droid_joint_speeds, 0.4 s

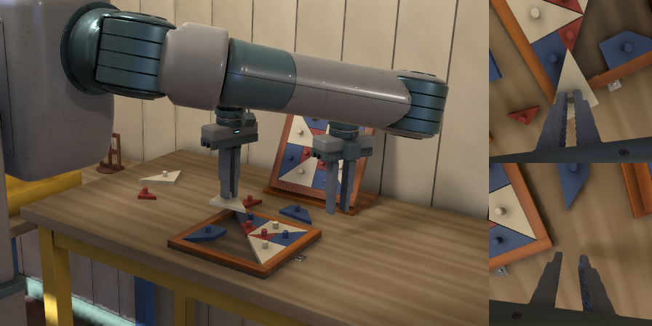R joints 77 44 -90 95 80 -82 -13, 626 -270 891, -1 0 -100, 91 -41 -1, 26. L joints 73 13 -89 100 -107 90 -16, 532 -34 891, 1 0 -100, -97 23 -1, 11. Torso joints 764. Base. Camera -541 -922 1423, 75 59 -31, 63 -78 3

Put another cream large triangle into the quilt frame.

[0.00, -0.02, 0.01, -0.07, 0.01, 0.00, -0.04, 0.80, -0.06, -0.13, -0.06, 0.05, -0.07, -0.01, 0.10, 1.00, 0.000, 0.000, 0.000, 0.000]
